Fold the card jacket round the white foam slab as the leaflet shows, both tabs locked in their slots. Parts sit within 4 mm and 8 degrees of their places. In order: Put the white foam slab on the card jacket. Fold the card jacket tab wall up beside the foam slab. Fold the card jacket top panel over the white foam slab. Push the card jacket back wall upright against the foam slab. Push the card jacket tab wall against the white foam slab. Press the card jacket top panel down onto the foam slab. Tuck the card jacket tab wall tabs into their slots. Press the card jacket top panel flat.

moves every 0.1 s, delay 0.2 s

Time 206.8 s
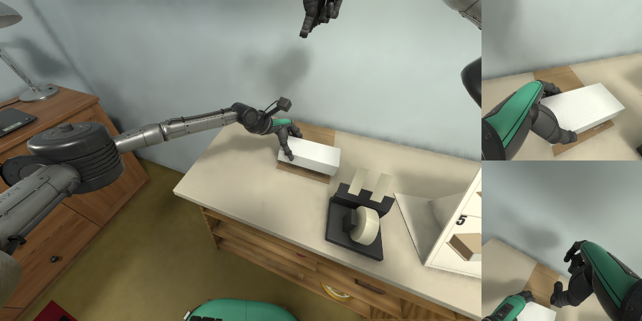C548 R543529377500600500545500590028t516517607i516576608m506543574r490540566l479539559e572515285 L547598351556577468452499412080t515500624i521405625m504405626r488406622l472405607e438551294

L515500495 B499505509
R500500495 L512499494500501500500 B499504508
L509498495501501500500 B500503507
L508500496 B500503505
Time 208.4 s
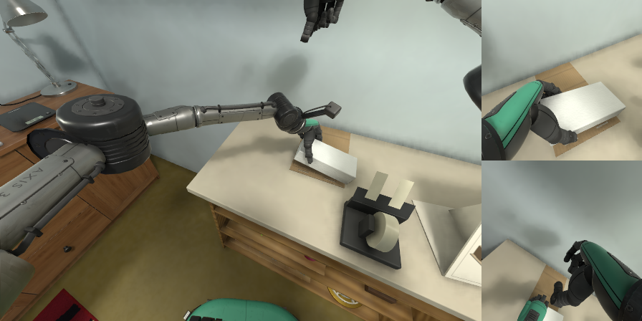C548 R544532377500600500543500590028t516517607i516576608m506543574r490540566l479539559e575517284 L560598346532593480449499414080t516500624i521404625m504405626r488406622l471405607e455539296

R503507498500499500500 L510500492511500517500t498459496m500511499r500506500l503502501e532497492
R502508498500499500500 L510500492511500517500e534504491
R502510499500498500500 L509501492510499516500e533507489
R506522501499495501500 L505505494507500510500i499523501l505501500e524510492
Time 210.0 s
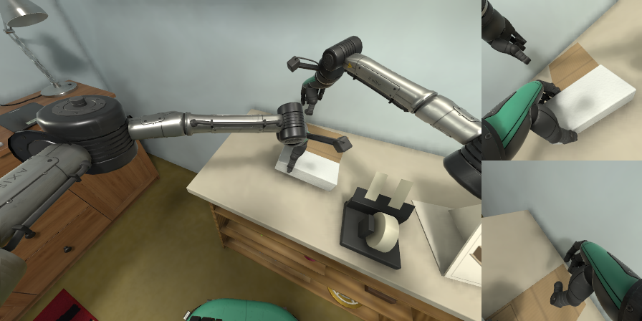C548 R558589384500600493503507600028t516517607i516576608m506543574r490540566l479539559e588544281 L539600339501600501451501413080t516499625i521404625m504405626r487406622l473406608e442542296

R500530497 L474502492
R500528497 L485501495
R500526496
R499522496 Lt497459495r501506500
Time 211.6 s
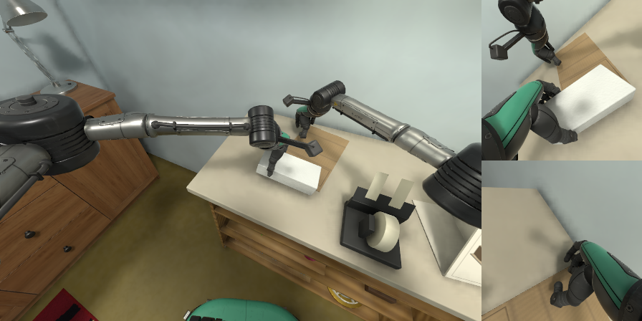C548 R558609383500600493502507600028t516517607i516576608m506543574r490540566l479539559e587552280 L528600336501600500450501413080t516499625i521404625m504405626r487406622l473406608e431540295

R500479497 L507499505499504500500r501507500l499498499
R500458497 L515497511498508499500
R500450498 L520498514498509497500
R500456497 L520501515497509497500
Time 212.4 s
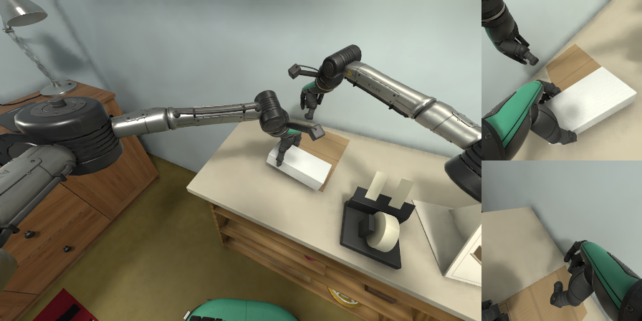C548 R558589383500600493503507600028t516517607i516576608m506543574r490540566l479539559e589544280 L539600345505600494436498423080t515500625i521405625m505405626r488406622l473406607e440542296

L508502504499504498500t499459495l497500500
L502501500
hold
hold
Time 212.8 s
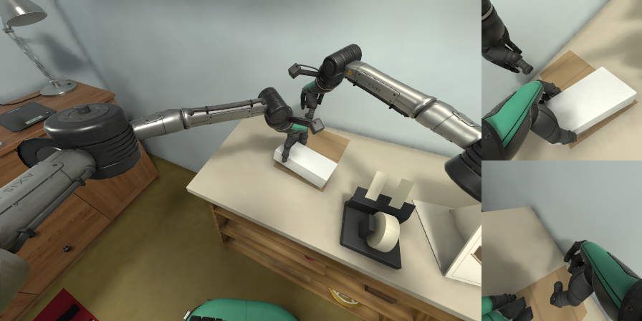C548 R558589383500600493503507600028t516517607i516576608m506543574r490540566l479539559e589544280 L544601349508599491430499429080t515500624i521405626m505405626r488406622l473406607e446544296

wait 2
L499501497
hold
Lt500458495m500510499l496499500
hold
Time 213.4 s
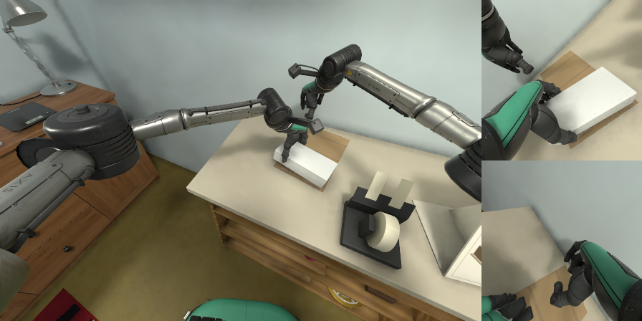C548 R558589383500600493503507600028t516517607i516576608m506543574r490540566l479539559e589544280 L544601349508599491430499429080t515500624i521405626m505405626r488406622l473406607e446544296

hold
L503501496499497498500
L506503495498494496500l500501500
L505504496499495497500
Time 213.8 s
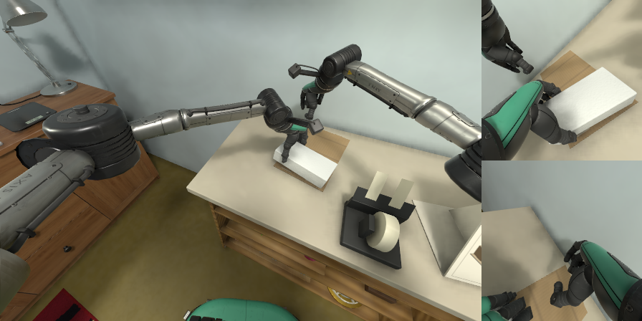C548 R558589383500600493503507600028t516517607i516576608m506543574r490540566l479539559e589544280 L544601349508599491430499428080t515500624i522405626m504405626r488406621l470404607e446545296

L502505497r500507501l501500500
L500505498
L499506498t501459495l502501500e508502499
R500503498 L499507498
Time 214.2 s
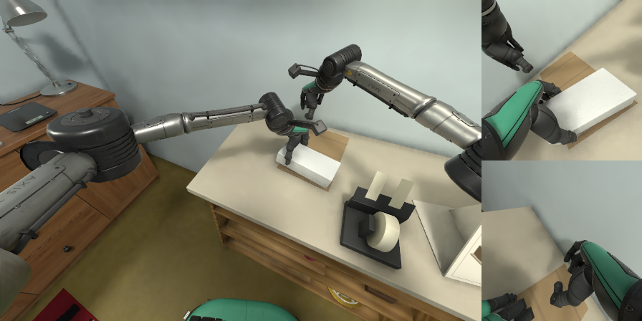C548 R558589383500600493503507600028t516517607i516576608m506543574r490540566l479539559e589544280 L546603348513599490434500425080t515500625i522405626m504405625r488406622l470404607e446546296

R500506498 L498507497
R500509498 L491507495500498501500r500506500l500501501
R500510499 L483507493500496501500
R500511498 L476507491500495501500
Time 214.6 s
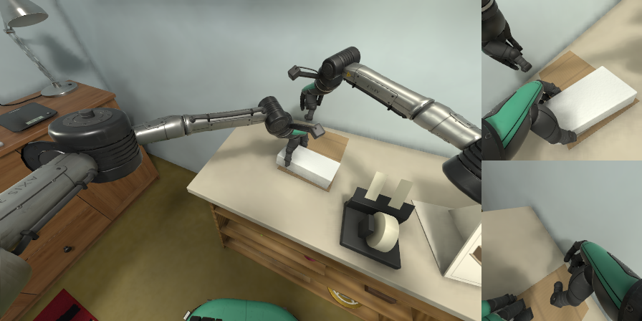C548 R558590384500600493502507600028t516517607i516576608m506543574r490540566l479539559e589545281 L546604348514599490435501424080t515499624i522404626m505405625r488406622l472405607e445546296

R500512498 L471507489500494502500
R500515498 L469507488499494502500
R499519497 L468507489499494501500t498460496i499526501r500507501
R499524496 L469507489499494501500e478501496
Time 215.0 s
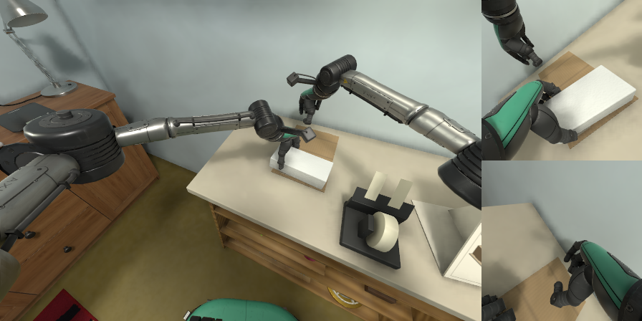C548 R558595384500600493503507600028t516517607i516576608m506543574r490540566l479539559e588547280 L537604345514599492441502420080t517499625i522404625m505404625r488406622l471405607e434546295

R500526497 L472507490499494502500e481501495
R500524497 L476507491499495502500e486502496
R499519497 L480507492499496501500e489502496
R499512496 L487507494
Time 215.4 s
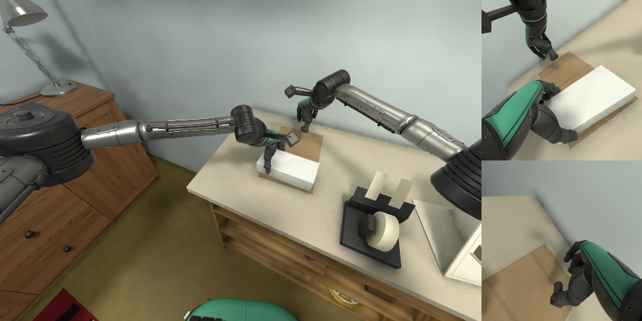C548 R558605384500600493503507600028t516517607i516576608m506543574r490540566l479539559e587551280 L525604342515599493448502415080t517499625i522404626m505404625r488406622l471405607e424545292

hold
hold
hold
L498504497t498479500i500513501m500506500r500503500
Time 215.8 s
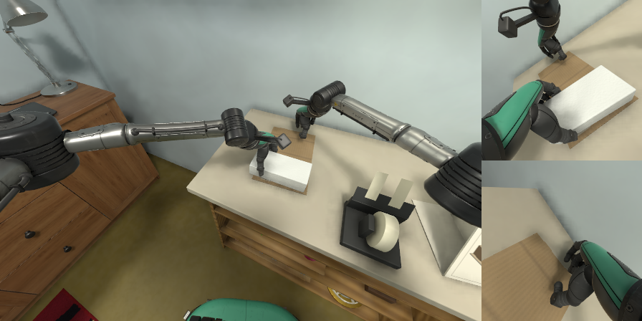C548 R558609383500600493502507600028t516517607i516576608m506543574r490540566l479539559e587552280 L522604340515599493450502414080t517499625i522404626m505404625r488406622l471405607e421545292

L499502497t500499500i500500501m500500501r500500501l500499500
Lt500501500i500499500m500499500r500499500
L501501497500499501500t500501500i500499500m500498500r500498500l500498499
L507501494501498503500t500501500i500499500m500498499r500498500
L514501492502497505500t500502500i500498500m500497500r500497500
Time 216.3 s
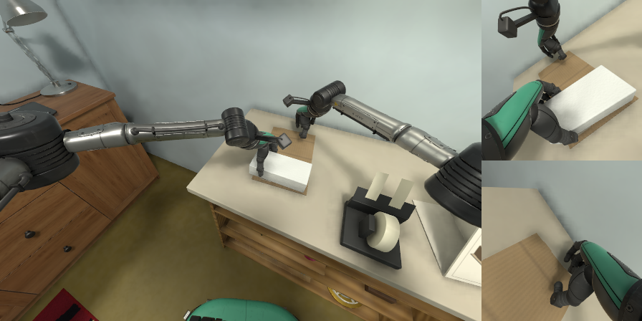C548 R558609383500600493503507600028t516517607i516576608m506543574r490540566l479539559e587552279 L522604340514599493450501413085t517502624i522401625m505403626r488404622l472405607e422545291

L519501490504497507500t500508500i500493499m500493500r500492500l500493496
L521500490504496508500t499509499i500493498
L519500490504496507500t499506499i499496499
L515500492503497506500t499501500i499502501l499495497
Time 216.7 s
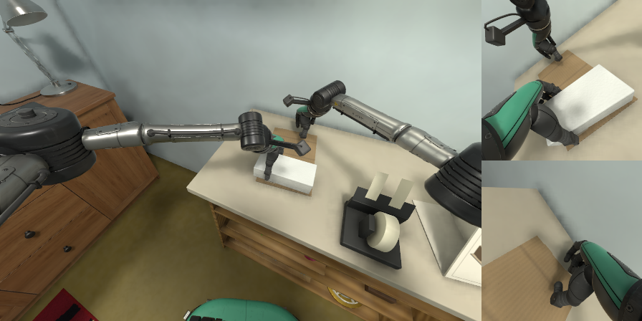C548 R558609383500600493503507600028t516517607i516576608m506543574r490540566l479539559e587552279 L529604337505600497455500411096t517509624i522394624m505396626r488397622l472402606e431544294

L508501495t499500500
L503501497
hold
Lt499498501i500504501m499502500r500501499l500504502
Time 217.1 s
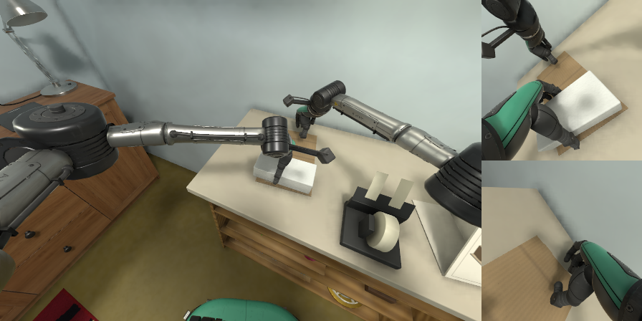C548 R558609383500600493503507600028t516517607i516576608m506543574r490540566l479539559e587552279 L533604335500600500457500410096t516511624i521396625m505395626r488396622l472401605e437544295

Lt499493501i500510501m499508500r500507499l500506503
Lt500489501i500512500m500511500r500511500
Lt500489500m500511499r500511500l500503501
Lt500493502i500499501m500499500r500502500l500498499
Lt500478503i500507503m500500501
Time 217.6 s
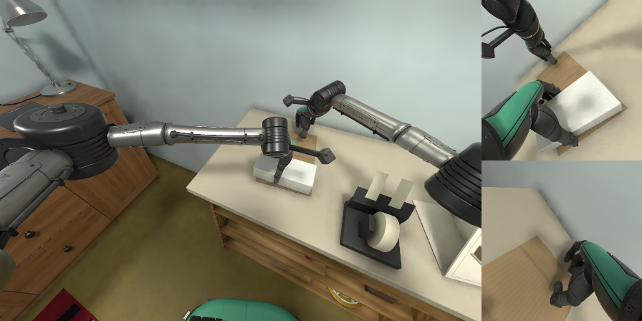C548 R558609383500600493503507600028t516517607i516576608m506543574r490540566l479539559e587552279 L533604335500600500457500410085t515504624i521405625m504404625r488404622l472406608e437544295

Lt501462501i499517503m500504501
Lt502460498i499524501m500509500r500507501
Li499526501m500510499l500501500
hold
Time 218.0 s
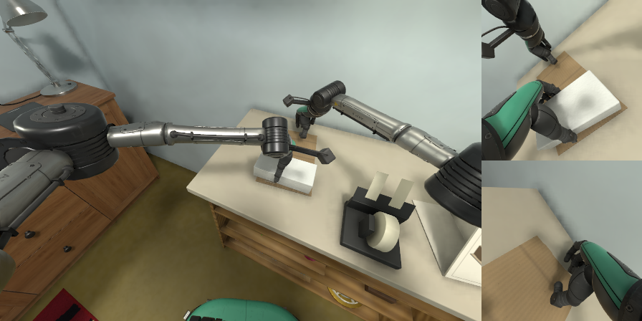C548 R558609383500600493503507600028t516517607i516576608m506543574r490540566l479539559e587552279 L533604335500600500457500410082t515499626i521402626m504403626r488403621l472404606e437544295

hold
Lt501462497i500523501
hold
L500499499
L500495499
L500492498500499500500e505495501
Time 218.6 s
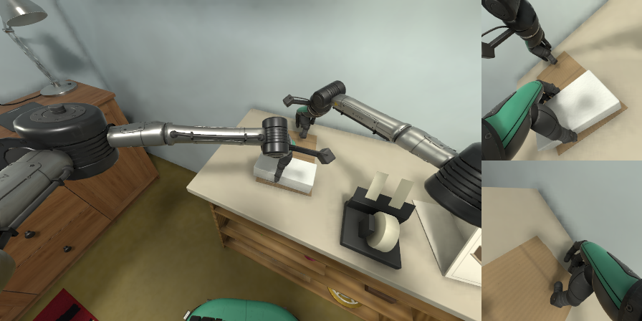C548 R558609383500600493503507600028t516517607i516576608m506543574r490540566l479539559e587552279 L533604335500600500457500410081t516500625i521404626m504404625r487405622l473405606e437544295

L504494498500495500500
L507498498500492500500
L506503499500494501500
L502505499
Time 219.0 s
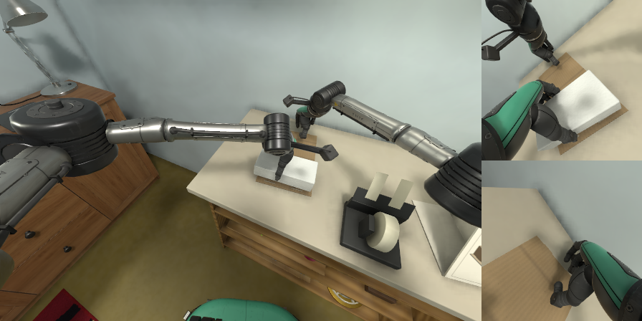C548 R558609383500600493502507600028t516517607i516576608m506543574r490540566l479539559e587552280 L534602335500600500461500408081t516500625i521404626m504404625r487405622l473405606e440542296

L500507498t500462497m501508500
R499499497 L499507498
L499507499
L499507499
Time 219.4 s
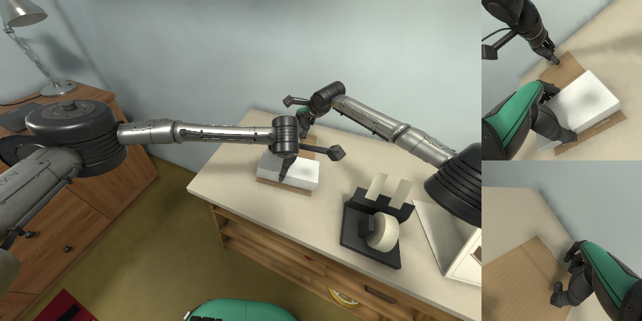C548 R558610383500600493502507600028t516517607i516576608m506543574r490540566l479539559e587552279 L535604335499600500465499406081t515500625i521404626m504404625r487405622l473405606e442543296

L496506499500502500500
L491506500500504500500
L487506501500506500500
L485506502500506500500t498462498m500508500r501506500
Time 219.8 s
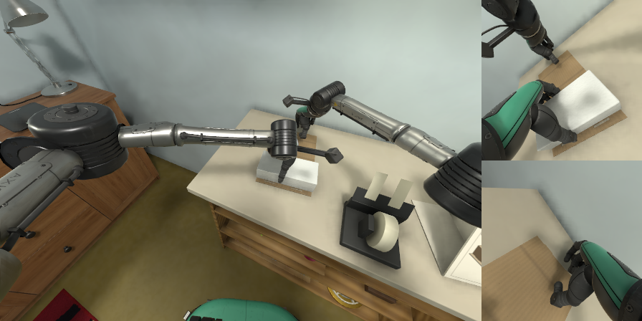C548 R558609384500600493503507600028t516517607i516576608m506543574r490540566l479539559e587552280 L534605336500600500463500407081t516500625i521404626m504404625r488405622l473405606e440544296

L486506502499505500500
L488506501499505500500
L492506500
Lt497462497r500507500
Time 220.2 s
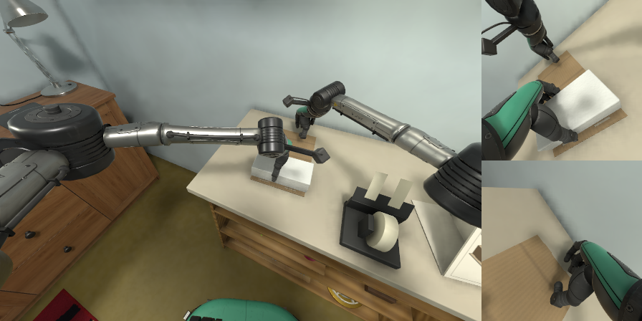C548 R558609383500600493502507600028t516517607i516576608m506543574r490540566l479539559e587552280 L530605337500600500456500410081t517500625i521404626m504405625r488405622l473405606e434544295

L497506499500500501500
hold
Lt496462497r500506501
Lt496472499i500517501m500506500r500504501l500501501
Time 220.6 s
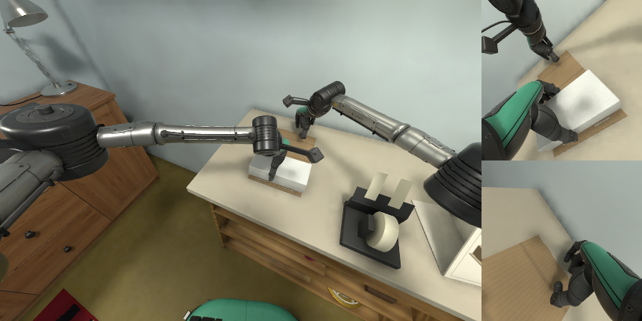C548 R558609383500600493502507600028t516517607i516576608m506543574r490540566l479539559e587552280 L529605337500600500454500411081t517500625i521404626m504405625r488405621l473405606e433544295

L498504499t499491501i500506501m500502500r500501500l500500501
L499502498t501500500i500499500m500499500r500500499
Lt501501500r500499500l500499499
Lt500501500i500498500m500498500r500498500l500498499
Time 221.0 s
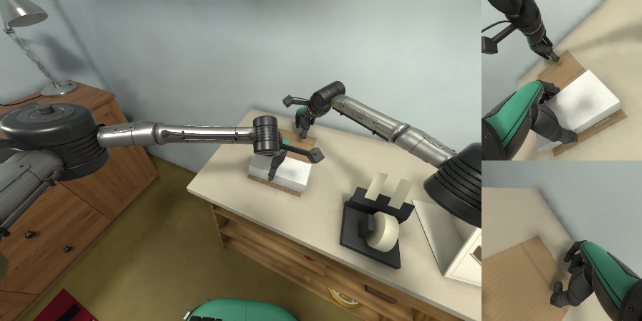C548 R558609383500600493503507600028t516517607i516576608m506543574r490540566l479539559e587552280 L529605336500600500454500411083t516502625i521403626m504404625r488405621l473406607e434544295

Lt500501501i500499501m500497500r500497500l500496498
Lt500505500i500495500m500493500r500493500l500494497
Lt499508498i500495499m500492500l499489494
Lt499508497i500496498r500494500
Lt499508498m500497500r500495500
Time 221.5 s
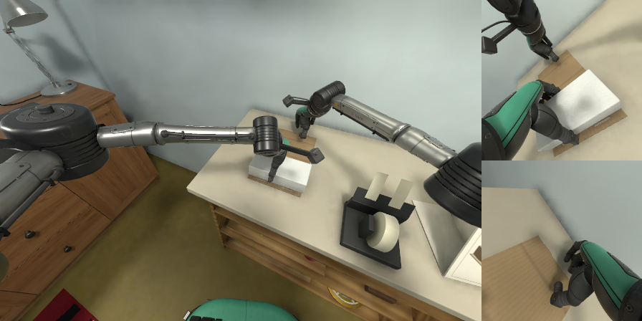C548 R558609383500600493503507600028t516517607i516576608m506543574r490540566l479539559e587552280 L529605336500600500454500411094t516507625i521396625m504398625r488399621l473404606e434544295

L500500499t499503499l499496498
Lt500499500i500498499
hold
Lt500498501
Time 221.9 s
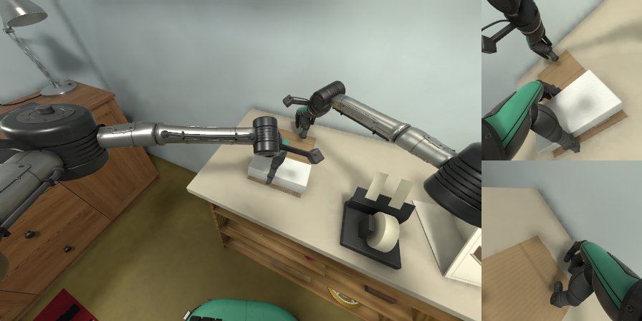C548 R558609383500600493503507600028t516517607i516576608m506543574r490540566l479539559e587552279 L529605336500600500454500411096t515515622i521397625m504394625r488393621l473398603e434544295

L500499498i500496499
L500488498t500497501i500495498e502495501
L500476498e501488502
L500470498t499500500i500497499e501486502
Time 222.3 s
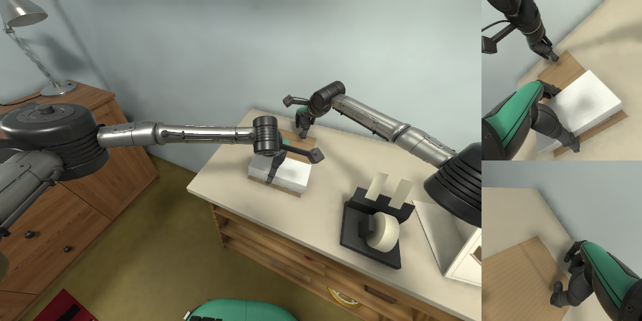C548 R558609383500600493503507600028t516517607i516576608m506543574r490540566l479539559e587552279 L529604336500600500454500411096t515512623i521397625m504394625r488393621l472396602e433542295

L499473498t500501500i500498499
L496484497500502499500t500501500
L491496494501505498500
L484504490502508497500
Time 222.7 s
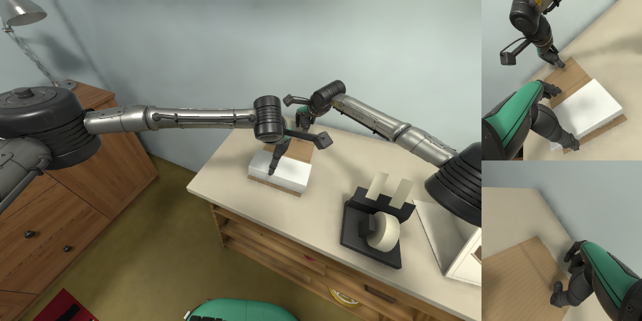C548 R558609383500600493503507600028t516517607i516576608m506543574r490540566l479539559e587552279 L529592336500600500454500411096t515512623i521395624m504394625r488393621l472395602e432537295

L478506488503511496500
L473506485503514495500
L469507483503516494500
L467508482503517493500e456505476
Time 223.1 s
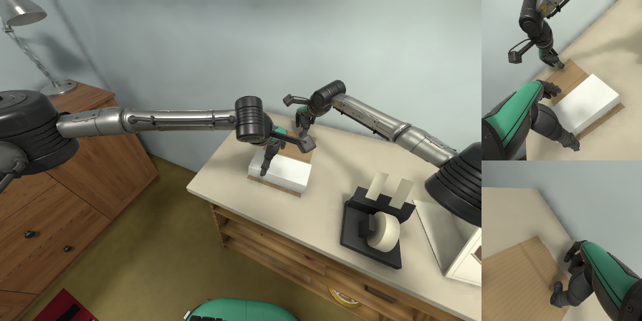C548 R558609383500600493502507600028t516517607i516576608m506543574r490540566l479539559e587552279 L522593332506600504442506419096t515512623i521394624m504394625r488393621l472395602e418539290

L467508482502517492500e459502473
L468508483501516492500e465500473
L471508484501515493500
L476506486500512494500
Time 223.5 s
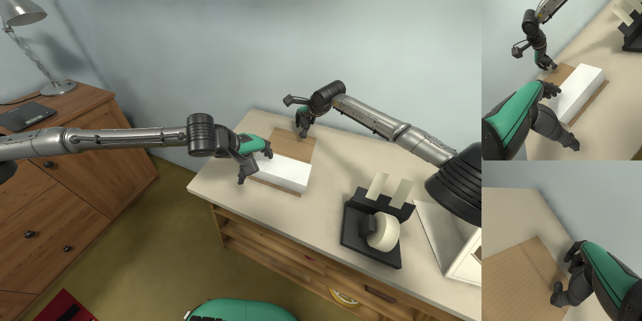C548 R558609383500600493503507600028t516517607i516576608m506543574r490540566l479539559e587552279 L508596326517598506425517436096t515512623i521394624m504394625r488393621l472395602e399540278

L482504490500509495500
L490503494500505498500
hold
hold
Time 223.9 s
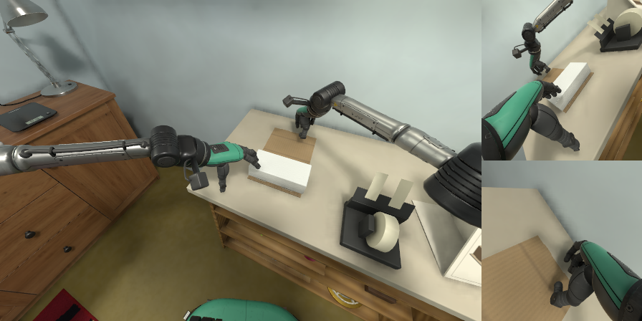C548 R558609383500600493502507600028t516517607i516576608m506543574r490540566l479539559e587552280 L500598321525597504418524448096t515512623i521394624m504394625r488393621l472395602e391540271

hold
hold
hold
L501501497
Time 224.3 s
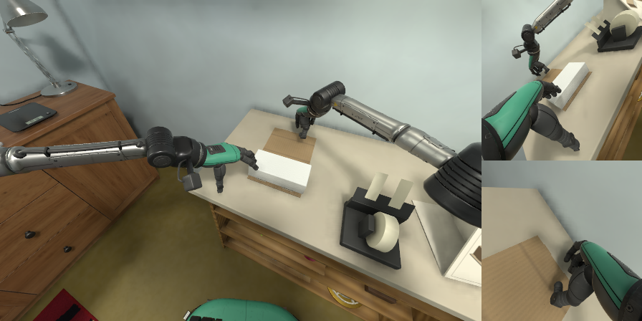C548 R558609383500600493503507600028t516517607i516576608m506543574r490540566l479539559e587552280 L499598321526597503417524449096t515512623i521394624m504394625r488393621l472395602e391539270

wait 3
Lt505497501i500498499m500499500
Lt533476502i501488495m500491499r499497499
Lt557446489i503478489m500478494r498488496l497496498
Lt554419469i505468477m500464485r497479491l494493495
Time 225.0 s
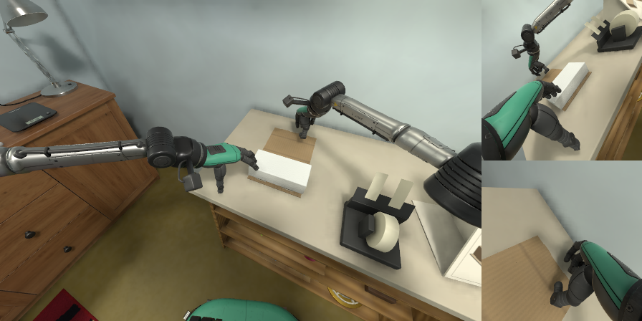C548 R558609383500600493503507600028t516517607i516576608m506543574r490540566l479539559e587552280 L499598321526597503417524449096t524507625i521391623m504392625r488392621l472395602e391539270

Lt517411453m500468483r496470481l491487489
Lt487433461i503485486m500476484r497478485l491486487
Lt480464478m500488490r498487489
Lt486486491i501495495m501494494r499493492
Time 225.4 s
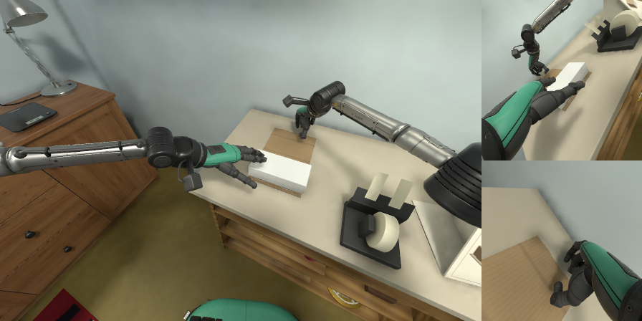C548 R558609383500600493503507600028t516517607i516576608m506543574r490540566l479539559e587552280 L499598321526597503417524449039t571411584i526363604m504353608r483362605l464386595e391539270

Lt492495498l498496495
R499501497500499500500 L501507498
R497504498500497500500 L502518498i500497496m500499499r500499499
R497506497500497500500 L503526498500501500500i500497496l499496495
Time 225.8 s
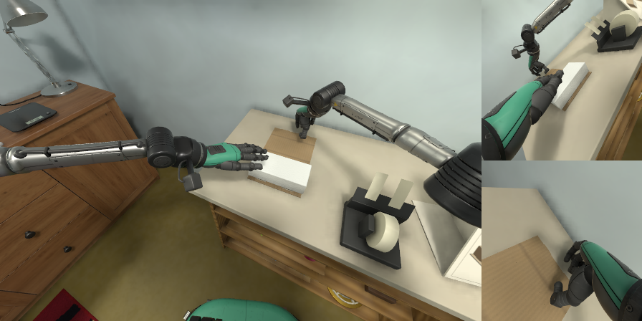C548 R558610383500600493502507600028t516517607i516576608m506543574r490540566l479539559e587552280 L499599321526597503417524449029t556397575i526358600m505347602r483356597l461381590e391540270

R498507496 L502530498t500499499
R499508496 L500528497i501496496
R499508496 L500522497
R499506495 L501514497
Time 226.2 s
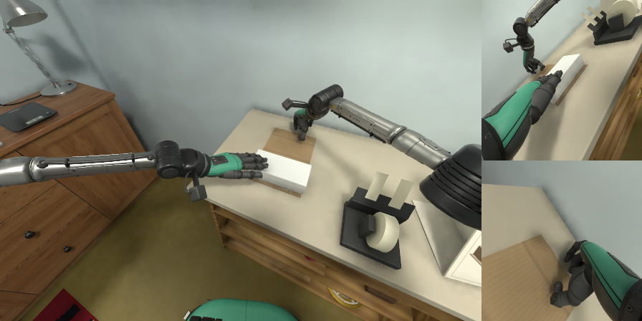C548 R557613383500600493499507600028t516517607i516576608m506543574r490540566l479539559e586553280 L500610321526597503417523450030t556396575i526357598m505346602r483355597l461380589e393545272

R499503493 L500512497t501500500i500501500
R498501492e492507501 L500510497m499504505r499502503
R498501492e493506501
R497498493
